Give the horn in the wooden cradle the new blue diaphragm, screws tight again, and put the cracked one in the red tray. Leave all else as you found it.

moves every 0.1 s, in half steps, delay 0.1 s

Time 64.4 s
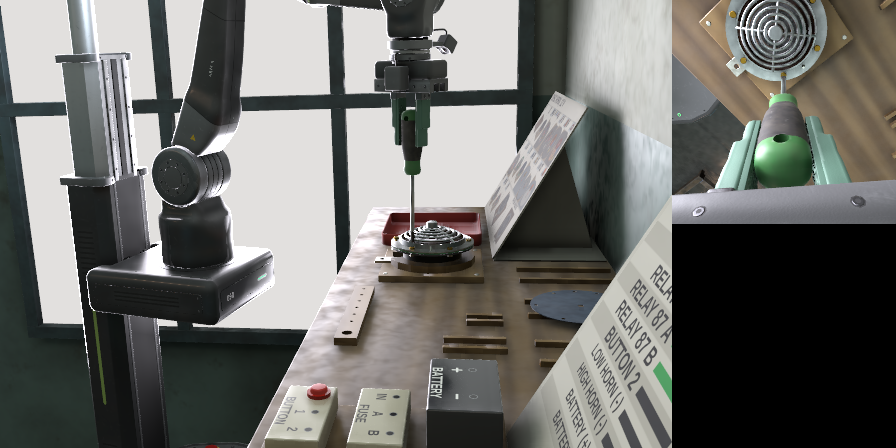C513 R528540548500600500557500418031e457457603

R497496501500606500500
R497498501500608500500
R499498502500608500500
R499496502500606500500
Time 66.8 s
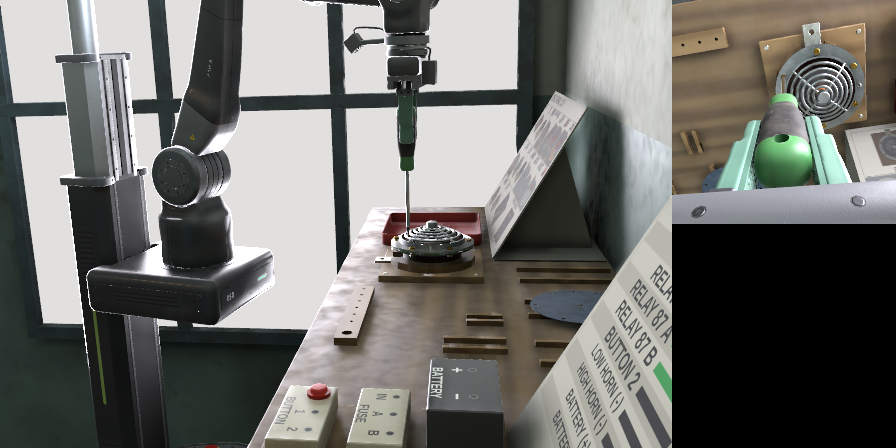C513 R527539548500600500510500599031e457457603

R506510502500396500500
R501500503500396500500
R496494502500396500500
R495494504500396500500
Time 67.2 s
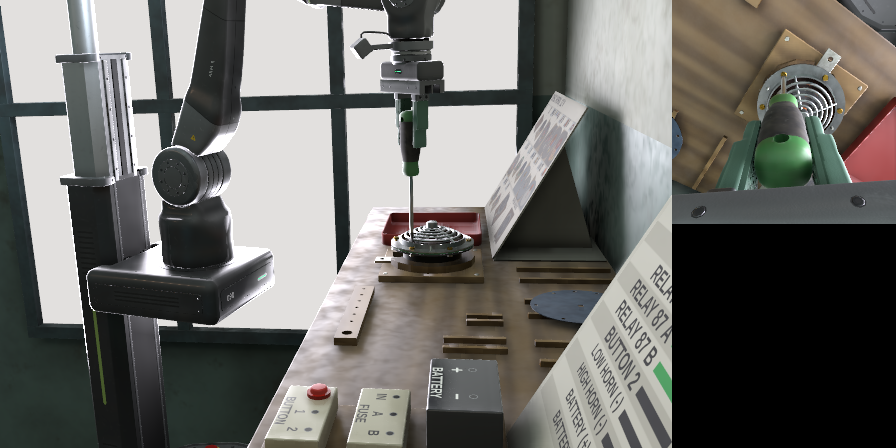C513 R528540548499600500435500576031e457457603

R495496504500396500500
R494496501500396500500
R496496499500396500500
R497496501500396500500
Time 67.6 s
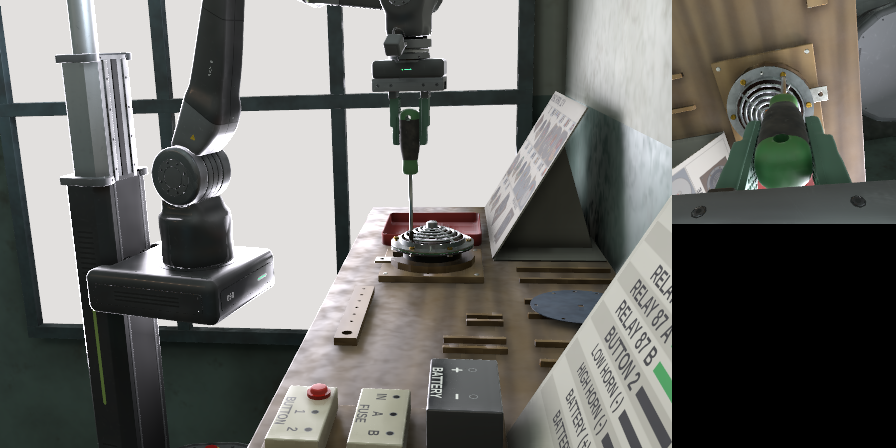C513 R528540548500600500400500507031e457457603

R496494502500396500500
R496494499500396500500
R497494498500394500500
R501496498500394500500
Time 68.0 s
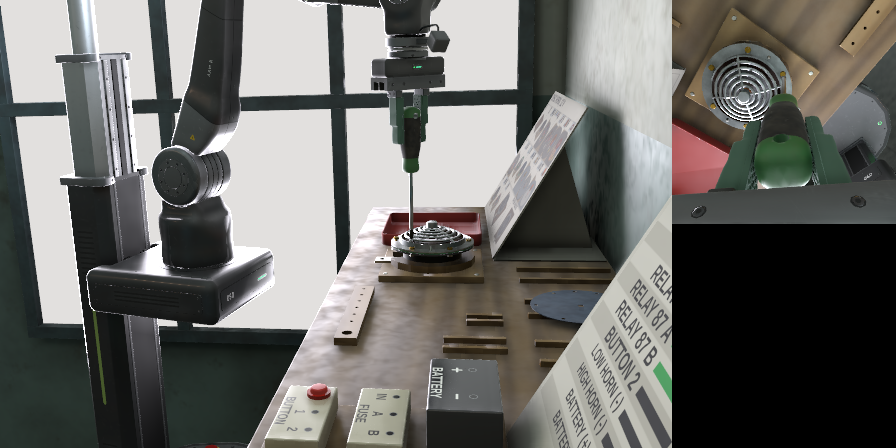C513 R527539548500600500426500432031e456457603

R503496499500396500500
R503496499500404500500
R502496501500440500500
hold
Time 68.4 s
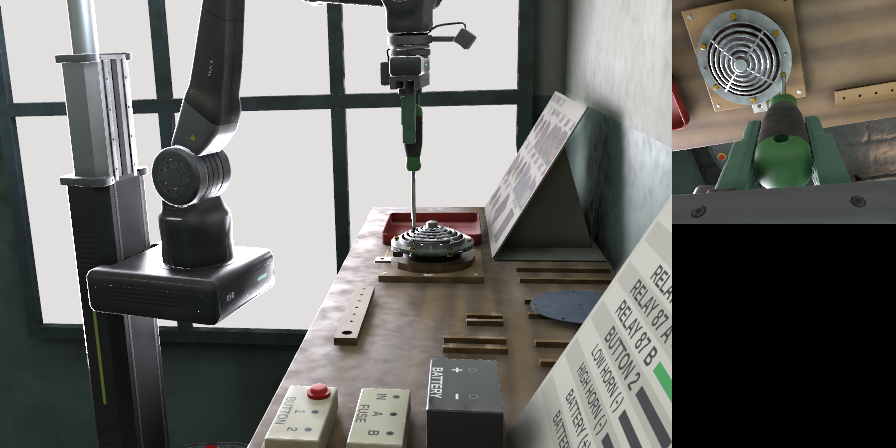C513 R528538548500600500483500401031e457457603

R499498502500496500500
hold
hold
R496508502500498500500
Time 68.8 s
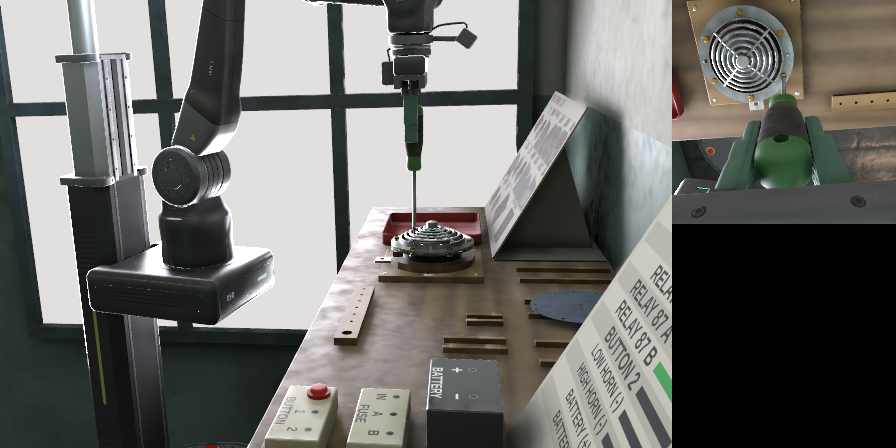C513 R528538548500600500485500401031e457457603

R494516501500494500500
R496514502
R496510502
R498508503
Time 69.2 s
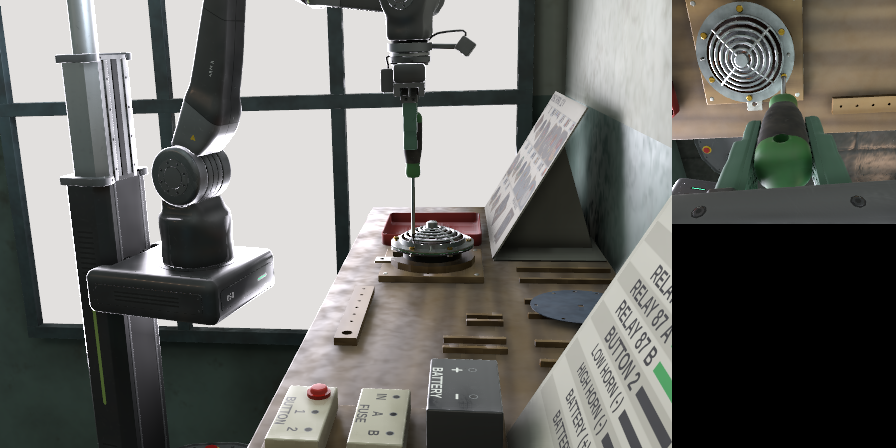C513 R528542548500600500487500401031e458457602

R499506502
hold
R497500501
hold
hold
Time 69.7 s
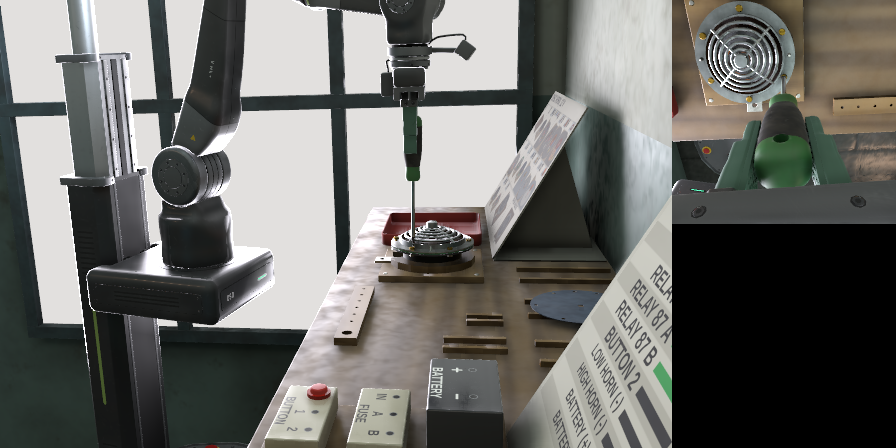C513 R528543548500600500487500401031e458457602

hold
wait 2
R496500502
R493500503
R491500503
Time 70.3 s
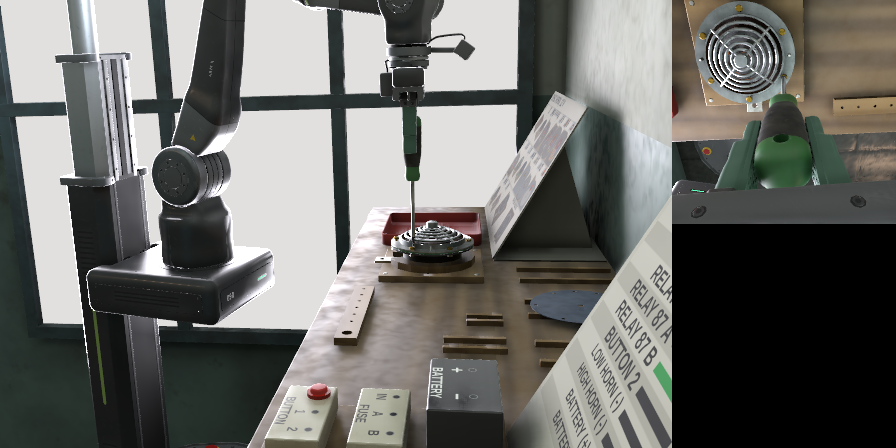C513 R527543548501600500487500401031e457457603

hold
R497500501499494502500
R499500502499488502500
R502500501
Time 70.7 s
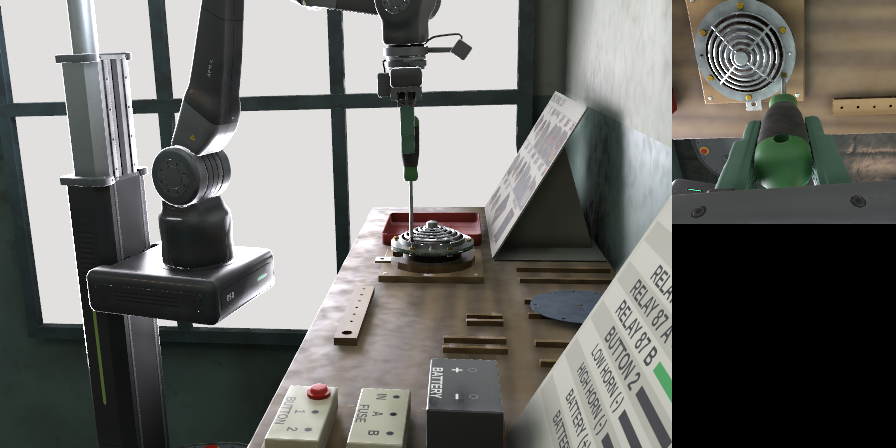C513 R527543548501600500492500400031e457457603

R503500499
R503500499
R503500499
R500498500500512500500
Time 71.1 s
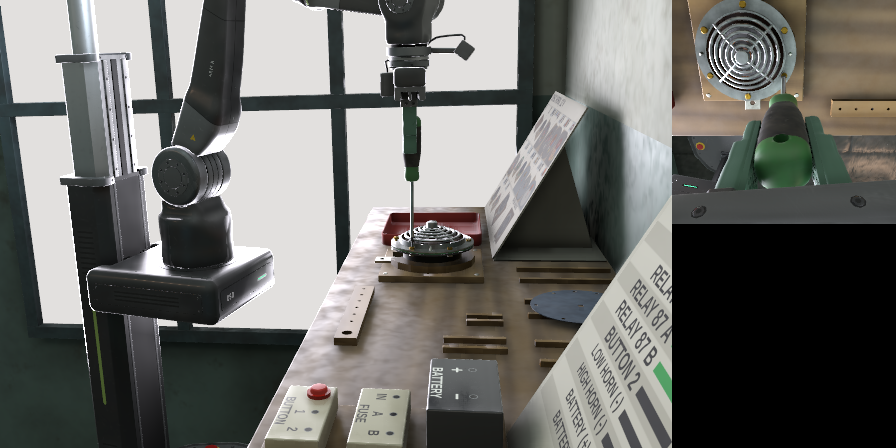C513 R527543548499600500493500400031e458458602

R497498501499522497500
R494498501499516497500
R494498501
R494498501
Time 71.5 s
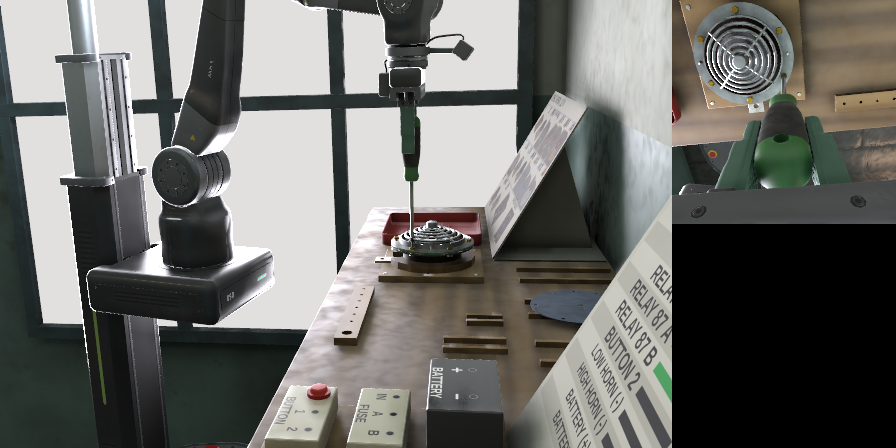C513 R527543548500600500482500402031e457457602

R493498503500498500500
R496500502499494502500
R499502502499490502500
R500502500501492503500
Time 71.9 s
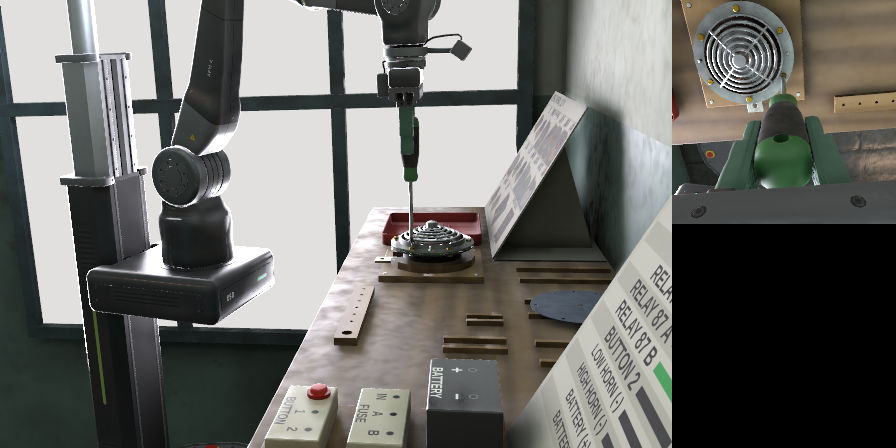C513 R527543548501600500486500401031e457457603

hold
R499500502
hold
hold
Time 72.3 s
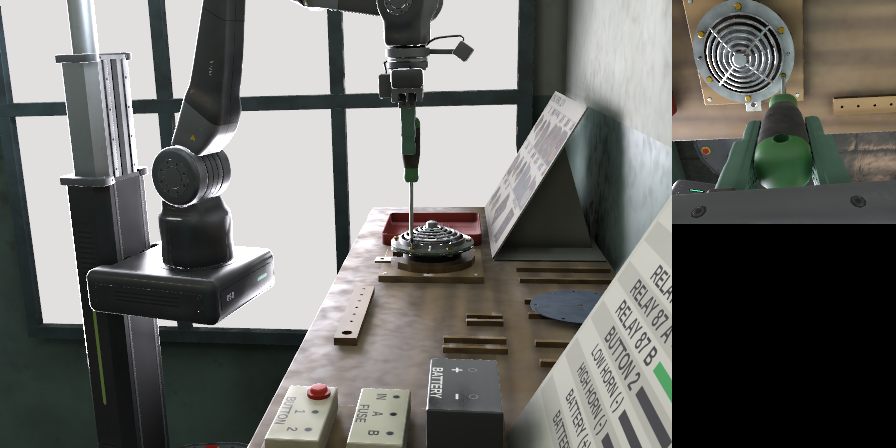C513 R527543548500600500487500401031e457457602

hold
R499502502
R499504502500492500500
R499504502500452500500
R498504499500412500500
R501506498502394501500
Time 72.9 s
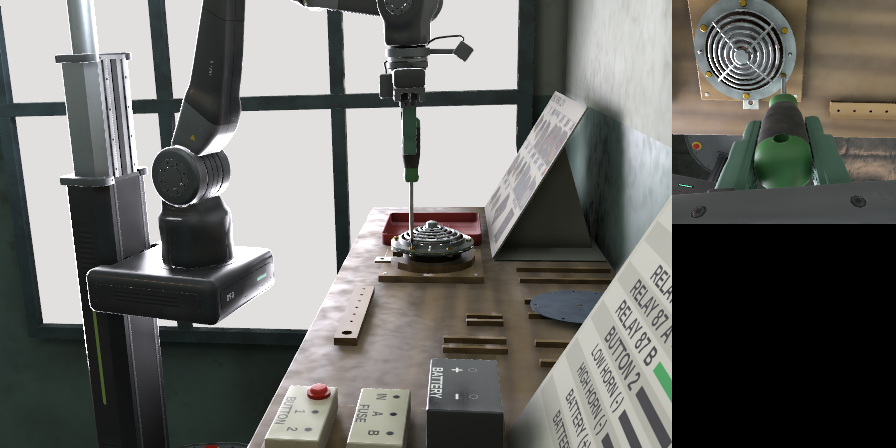C513 R527543548500600499512499401031e457457602

R502506501502388501500
R501504503500388500500
R501504503500388500500
R501504503502388501500
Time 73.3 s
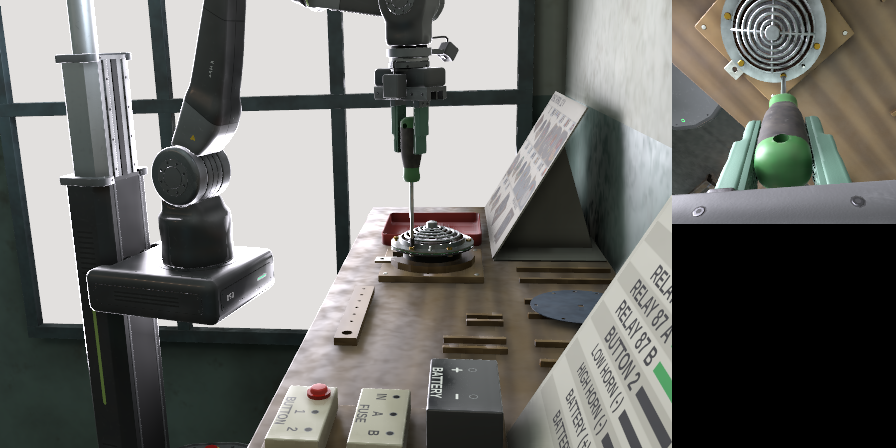C513 R527543548500600499582500443031e458457602

R501502503502388501500
R501502503503388499500
R498502503503390499500
R498502503502390501500
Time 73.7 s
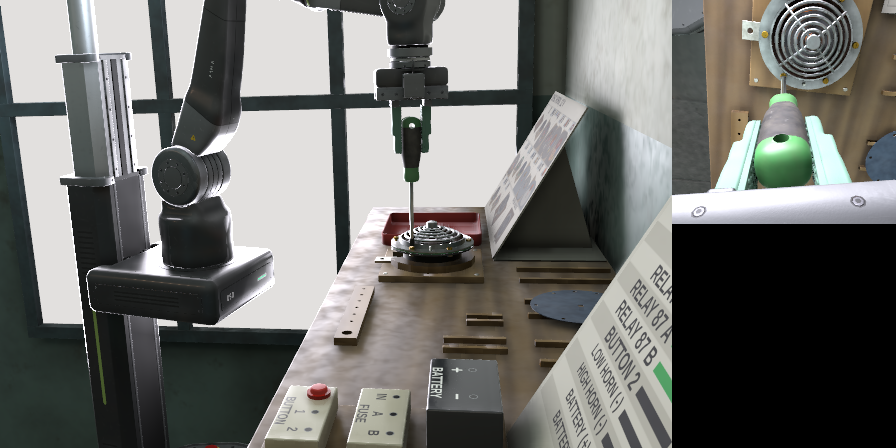C513 R528543547500600500597500524031e458458602

R498502503502396501500
R498494503502436501500
R497486501502484501500
R497484501502540501500
